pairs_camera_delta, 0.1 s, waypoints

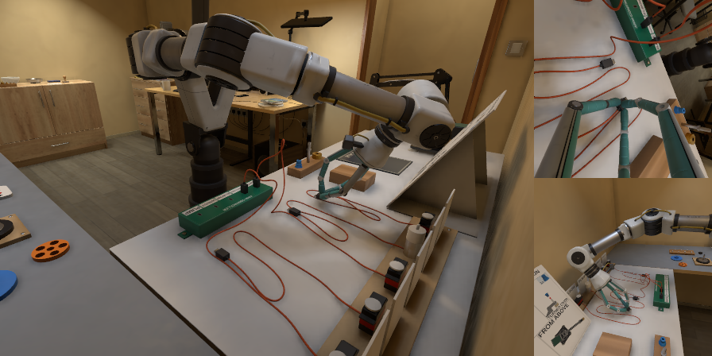R 143 36 726, -50 59 64, 18 -65 74, 6, tips 0 -12 199, 2 1 197, -11 9 199. Camera 358, 1 -91 -40

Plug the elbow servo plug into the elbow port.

position x=+0 y=-1 z=+0 rotation rx=+0.0 ry=-0.1 rz=+0.1 grip=-6 thumb thumb_x=+0 thumb_y=+9 thumb_z=-3 index index_x=-2 index_y=-1 index_z=+0 middle middle_x=+11 middle_y=-11 middle_z=-5
